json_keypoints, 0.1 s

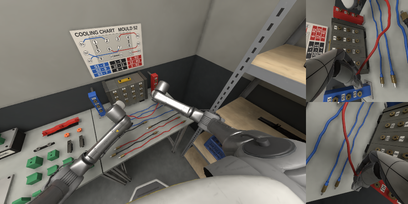R 726 -297 99, 42 -64 -64, 41 77 -49, 0, tips 18 41 123, 19 61 124, 7 49 68, -11 46 61. L 646 80 134, 40 50 -77, -78 62 0, 0, tips 18 -40 123, 19 -60 124, 7 -48 67, -12 -47 60. Base. Camera 133 -26 711, 65 -22 -73, -32 -95 0
{"right": {"points": [675.6, -220.4, 175.8, 721.9, -304.9, 103.5, 730.1, -289.5, 93.6], "thumb": [18.0, 40.7, 122.6], "index": [18.9, 61.5, 124.0], "middle": [7.3, 48.7, 68.1], "ring": [-10.8, 46.5, 60.5]}, "left": {"points": [598.0, 19.1, 225.7, 638.1, 85.9, 133.8, 653.7, 73.4, 133.8], "thumb": [17.8, -39.7, 122.9], "index": [18.9, -60.4, 124.2], "middle": [7.4, -48.5, 67.5], "ring": [-11.6, -47.0, 60.3]}, "base": [0.0, 0.0, 0.000]}

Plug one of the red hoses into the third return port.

{"right": {"points": [671.7, -226.3, 175.0, 724.1, -309.3, 105.3, 730.0, -293.9, 94.2], "thumb": [21.0, 65.4, 110.4], "index": [23.9, 38.5, 109.7], "ring": [-10.8, 46.5, 60.4]}, "left": {"points": [593.3, 8.5, 233.9, 641.5, 69.4, 141.9, 655.5, 54.9, 141.9], "thumb": [20.8, -64.3, 110.3], "index": [23.9, -37.0, 108.8], "middle": [7.4, -48.3, 67.7], "ring": [-11.1, -46.5, 60.8]}, "base": [0.1, 0.0, 0.000]}
